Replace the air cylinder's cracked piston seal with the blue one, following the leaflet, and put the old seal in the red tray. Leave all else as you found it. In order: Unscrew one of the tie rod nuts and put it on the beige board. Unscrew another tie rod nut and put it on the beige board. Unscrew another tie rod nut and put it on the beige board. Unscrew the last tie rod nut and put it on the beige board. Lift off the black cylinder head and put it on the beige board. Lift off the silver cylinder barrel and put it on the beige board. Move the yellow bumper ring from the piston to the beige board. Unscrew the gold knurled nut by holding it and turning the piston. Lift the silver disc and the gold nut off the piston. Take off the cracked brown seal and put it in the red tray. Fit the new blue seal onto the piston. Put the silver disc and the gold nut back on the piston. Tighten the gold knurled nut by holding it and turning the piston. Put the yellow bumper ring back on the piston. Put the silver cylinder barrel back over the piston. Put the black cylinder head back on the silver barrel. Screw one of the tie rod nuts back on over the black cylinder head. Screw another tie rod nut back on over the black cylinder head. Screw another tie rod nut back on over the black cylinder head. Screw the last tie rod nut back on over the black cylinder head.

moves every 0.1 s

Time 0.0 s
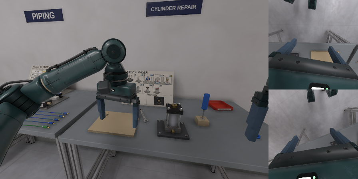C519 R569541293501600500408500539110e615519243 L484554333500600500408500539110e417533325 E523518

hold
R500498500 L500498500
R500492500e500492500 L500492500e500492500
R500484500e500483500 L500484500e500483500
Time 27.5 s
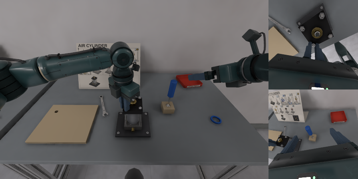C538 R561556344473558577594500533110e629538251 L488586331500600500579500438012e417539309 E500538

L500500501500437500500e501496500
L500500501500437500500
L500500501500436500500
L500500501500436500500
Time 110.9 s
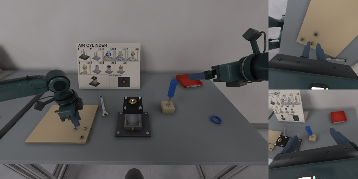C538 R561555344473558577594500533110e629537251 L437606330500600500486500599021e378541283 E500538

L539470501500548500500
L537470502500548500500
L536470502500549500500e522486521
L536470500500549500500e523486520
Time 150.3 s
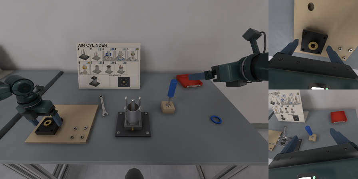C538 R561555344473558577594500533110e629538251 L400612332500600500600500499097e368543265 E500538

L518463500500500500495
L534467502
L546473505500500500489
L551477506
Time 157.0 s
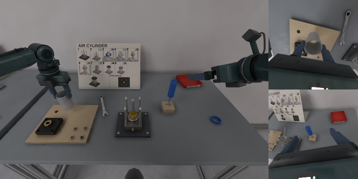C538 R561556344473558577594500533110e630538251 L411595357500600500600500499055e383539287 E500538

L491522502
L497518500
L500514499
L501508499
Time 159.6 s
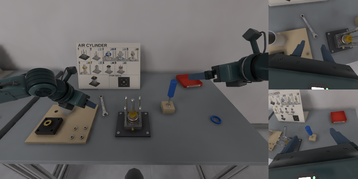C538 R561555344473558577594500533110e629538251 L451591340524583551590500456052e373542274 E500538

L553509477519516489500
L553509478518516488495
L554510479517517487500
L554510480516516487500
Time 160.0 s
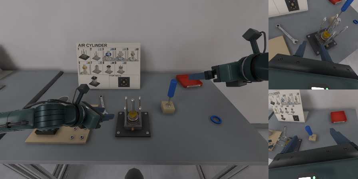C538 R561555344473558577594500533110e629538251 L473595331550562560577500436046e374551275 E500538

L548510489513512489500
L539510499508508492500
L526509506504504496500
L514506507502502499503
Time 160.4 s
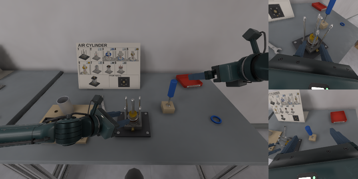C538 R561555344473558577594500533110e629538251 L487598330562550561570500429047e380561280 E500538

hold
L501502502500500500496
hold
hold
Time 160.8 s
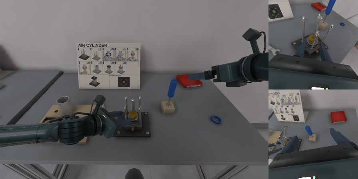C538 R561555344473558577594500533110e629538251 L488599331562550560570500428045e381562281 E500538

hold
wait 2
L507501507
L514501514
L518503518
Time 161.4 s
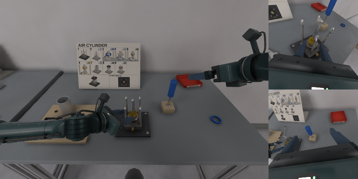C538 R561555344473558577594500533110e629538251 L492599334562550560570500428045e384563284 E500538

L518504518
L515503515
L510502511
L505501506
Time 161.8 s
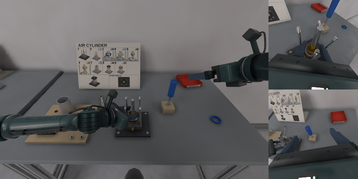C538 R561555344473558577594500533110e629538251 L497601340562550560570500428045e390564290 E500538

hold
hold
L500500500500500500460
L500500500500500500460
L500500500500500500460
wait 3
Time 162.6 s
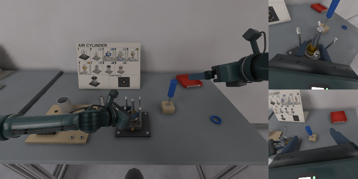C538 R561555344473558577594500533110e629538251 L498601340562550560570500428038e391565290 E500538

L500500500500500500462
hold
hold
hold
L500490499
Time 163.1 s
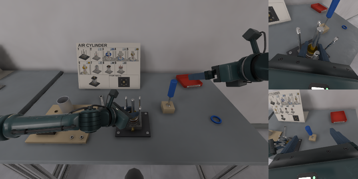C538 R561555344473558577594500533110e629538251 L498601340562550560570500428033e391565290 E500538

L500478498
L501465498
L501460499
L501456499
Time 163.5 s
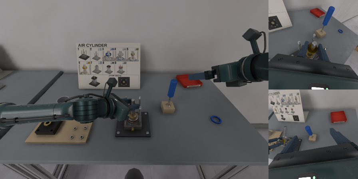C538 R561555344473558577594500533110e629538251 L498586340562550561570500429033e390557292 E500538

L499457500
L493464502500498500500
L484474506500496500500
L467488511500492500500
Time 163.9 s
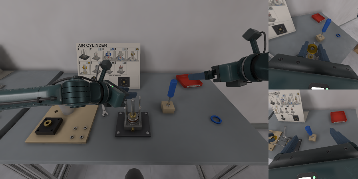C538 R561555344473558577594500533110e629538251 L493573341559550563573500431033e388547292 E500538

L453499516500489500500
L445508518500487500500
L444514518500487500500
L448522517500486500500
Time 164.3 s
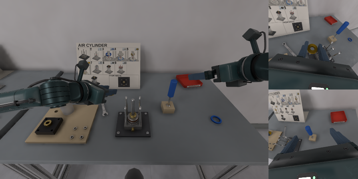C538 R561555344473558577594500534110e629538251 L471577349547550573584500445033e377547280 E500538

L452530518500486500500
L456539519500486500500
L458545520500487500500
L460547519500487500500
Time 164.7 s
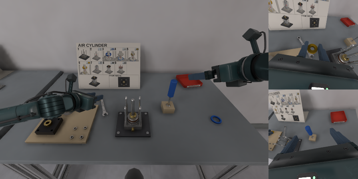C538 R561555344473558577594500533110e629538251 L453593357532550580593500463033e373553273 E500538

L463545516500487500500
L471540512500489500500e502513498
L478536509500491501500e504513501
L487531506500494501500
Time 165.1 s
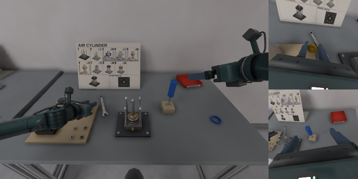C538 R561555344473558577594500533110e629538251 L441609362520550584597500477033e373559271 E500538

L492526502500497500500
L497520500
L499515499
L500509500
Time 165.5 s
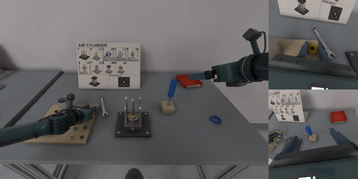C538 R561555344473558577594500533110e629538251 L440616362519549585598500478034e375564271 E500538

L500505500500500500514
L500505500499500500512
hold
hold
hold
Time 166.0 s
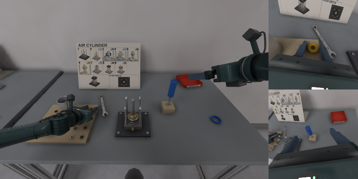C538 R561555344473558577594500533110e629538251 L440618362519550585598500478045e375564271 E500538

hold
R489503498494498498493 L500491493
R476507496487495496479 L501482485500502500500
R461511493480491492500 L508477478500507500500
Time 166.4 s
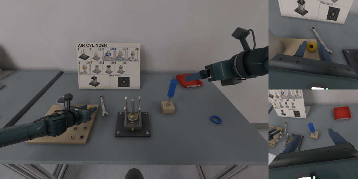C538 R555557343472568568593501538096e628536257 L440613358521550584597500476045e373562269 E500538

R454515490476489489474 L521480472500513500503
R448515489474487486500e460476565 L537484469500520500500
R446514489474487485478 L547489467500525500500
R447511492476487485500 L549492467500526500495
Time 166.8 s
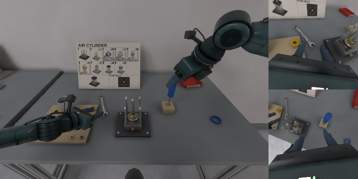C538 R533563339478592533584500554061e613528282 L456607344544550574586500449048e370558266 E500538

R447512495479487485480 L549492466500526500494
R446511498483487487500 L550492467500526500500
R445511500486488488481 L550493470500525500500
R445510502489488490500e432495529 L546496481499519500500
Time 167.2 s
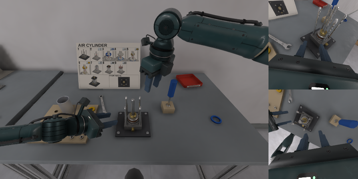C538 R511567338493600507573500568033e586524302 L476604332567550554563501422042e373555272 E500538

R448511503492488492491e435496521 L537500493499512500500
R462516502495491494500 L525502502500506500500
R477521501497495496500 L515502504
R490519500499498499500 L507501504
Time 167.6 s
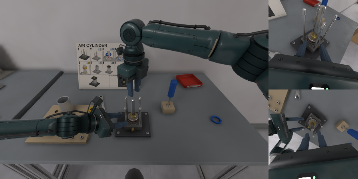C538 R497574339501600499565500576028e565525309 L486604332571550549556501417042e379555281 E500538

R497513500
R500506499
hold
hold
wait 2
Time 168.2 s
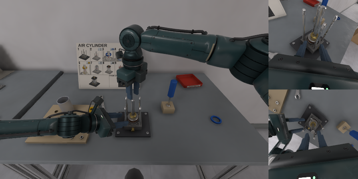C538 R496577339500600499565500576028e565527309 L486605332571550549556500417042e379556281 E500538

R499506500500500500503 L509500505
R499511499 L518500511
R500514499500500500495 L524501515
R500512500500500500494 L523501515
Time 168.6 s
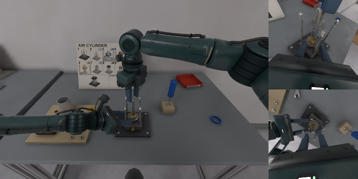C538 R496580339500600499565500576030e565528309 L492605336571550549556500417042e384557287 E500538

R500511500 L518501512
R499509500 L512500509
R500506500 L506500504
L502499501
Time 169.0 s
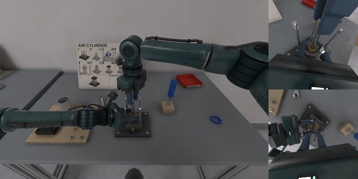C538 R496584339500600499565500576025e565531310 L498605340571550549556500417042e389558292 E500538

hold
R500500499500500500475 L500500500500500500460
L500500500500500500460
R500500500 L500500500500500500460
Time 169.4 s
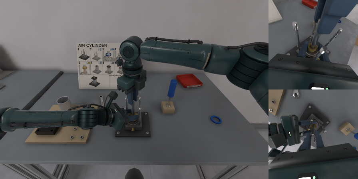C538 R496584338501600499565500576014e565531310 L498605340571550549557501418032e390558292 E500538

hold
hold
hold
L501503499
L501506499500499500500
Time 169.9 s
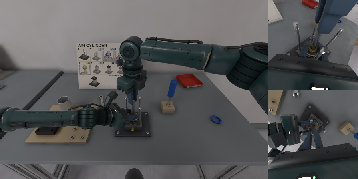C538 R496584339501600499565500576013e565531310 L498605340571550549557501418030e390558292 E500538

L501507499500494500500
L501507500499488500500
L501507500498484500500
L501507500498483500500
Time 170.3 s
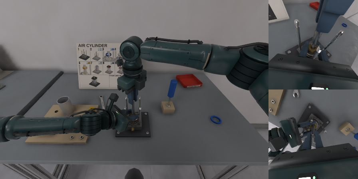C538 R496584339500600499565500576013e565531310 L498605340562549561570501429030e391565290 E500538

L500507499498484500500
L500506499498485500500
L500504499498490500500
R500500500500504500500 L501501499
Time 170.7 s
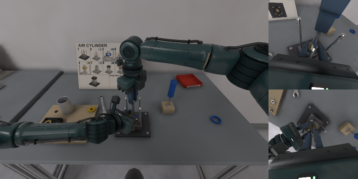C538 R496584339500600499565501576013e565531310 L497605340550549571581500442030e395572291 E500538

R500500500500525500500e500494499
R500499500500548500500
R500499500500560500500 L500501498
R500499500500562500500e500494499
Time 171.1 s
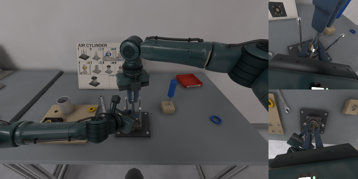C538 R496584338500600499598500519013e565529309 L497605340550550571581500442030e395571291 E500538

R500499500500563500500 L500501499
R500499500500563500500
R500499499500563500500e499493499
R500500499500563500500 L500500499
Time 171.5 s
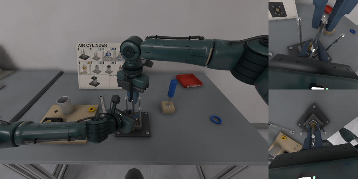C538 R496584338499600500576501435013e565527309 L497605340550550571581500442030e395571291 E500538

R500500499500563500500e499490498
R500500500499563500500
R500499500499563500500
R500499500500563500500e499492498 L500500499
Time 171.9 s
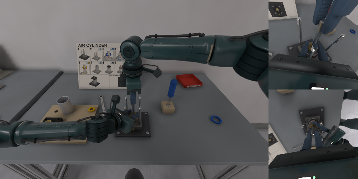C538 R496584339499600500497500400013e565524308 L497605340550550570581500442030e395571291 E500538

R500499499500563500500
R500499499500563500500e498491498
R501499500499563500500
R501499500499562500500e497491498
